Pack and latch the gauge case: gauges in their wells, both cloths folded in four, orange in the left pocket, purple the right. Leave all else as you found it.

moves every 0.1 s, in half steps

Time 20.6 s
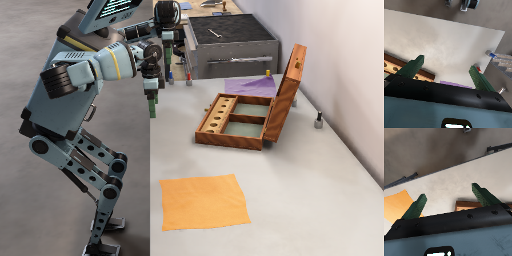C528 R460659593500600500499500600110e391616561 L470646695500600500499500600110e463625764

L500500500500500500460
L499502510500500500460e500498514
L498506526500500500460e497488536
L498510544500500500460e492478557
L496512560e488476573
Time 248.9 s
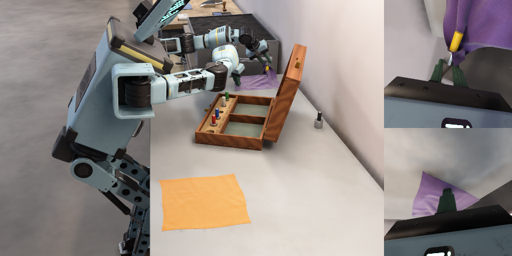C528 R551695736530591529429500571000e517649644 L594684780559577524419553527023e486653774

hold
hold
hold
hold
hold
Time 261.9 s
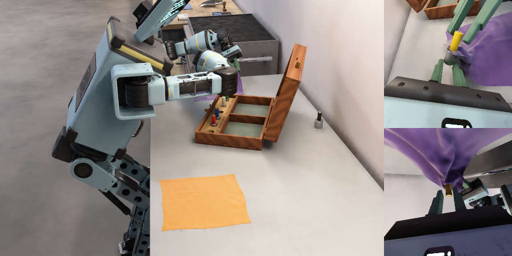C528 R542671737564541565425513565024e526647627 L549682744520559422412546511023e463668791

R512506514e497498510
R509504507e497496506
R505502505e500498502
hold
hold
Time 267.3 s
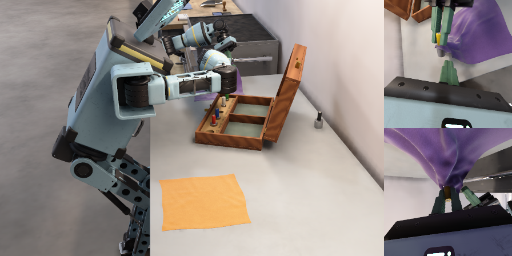C528 R545674740560546566422514561014e526645628 L542675754516569429428557539000e460662795

R504504501495496503500 L487502504517520482500
R502506498495496503500 L485502506517520482500
R502504498496496501500 L485502506517520482500
R502504500496496501500 L487504506516520484500
R504504501495496503500 L487502504516522484500
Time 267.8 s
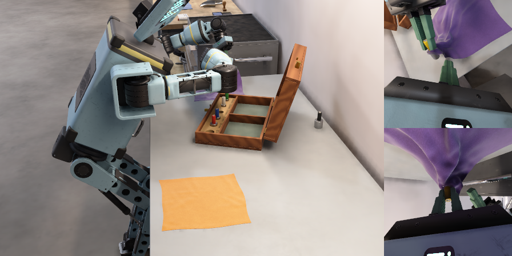C528 R546675740557550566420515558014e526644627 L538676756515577438447560560000e458660796

R504504501497496504500 L487502504515520482500
R504504501496494501500 L487502506515520482500
R502504500495494503500 L487502506517520482500
R502504500495496503500 L487502506517520482500
R502504500496496501500 L487502506517520482500
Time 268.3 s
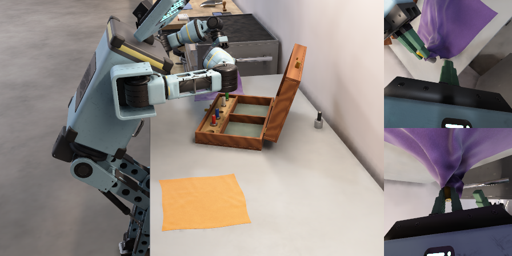C528 R546677740552554566417515554014e526643627 L535676757518583447470556577000e455660798

R502504500496496501500 L487502506516520484500
R504504499496496501500 L487502506516520484500
R504504499495496503500 L487502504515520482500
R504504501 L489502505515520482500
R502504500498496502500 L489500507517520482500
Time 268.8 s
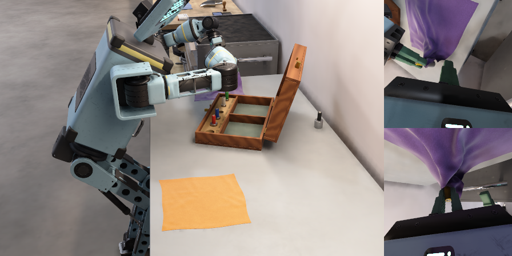C528 R547678740549557566415515551014e526642627 L532677759522587455492548588000e450659800

R502506500495496503500 L489500507517520482500
R504504501495496503500 L489500505517520482500
R502504500496496501500 L489502505516520484500
R502504500496496501500 L489502505516520484500
R504504501495496503500 L489502505517520482500
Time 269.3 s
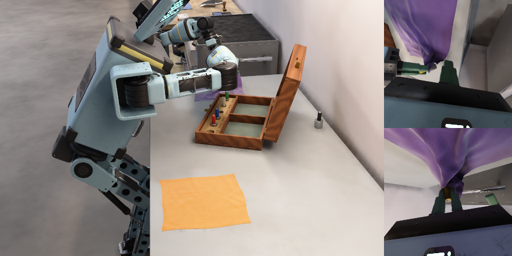C528 R548679740545561565413515546014e526642627 L529677760529589464516532593000e445658801

R504504501495496503500 L492502503515522482500e477490509
R504504499496496501500 L492502503515520482500
R504504499496496501500 L492502503517520482500
R504504499496496501500 L494502503517520482500
R502504500496496501500 L494502501514520484500
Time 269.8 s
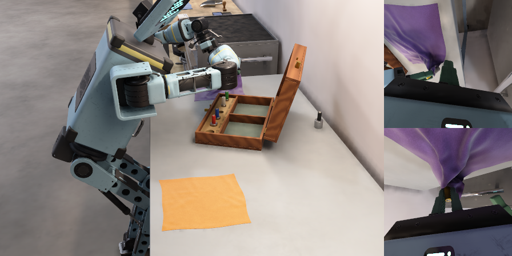C528 R549681740541565564411515542014e526641627 L526678761538588472538513591000e439656803

R502506500495496503500 L494504497514520484500
R502504500495496503500 L488516484512516486500
R502504498498496502500 L484528469507510491500
R502504498498496502500 L490536458
R504504499496496501500 L497538453
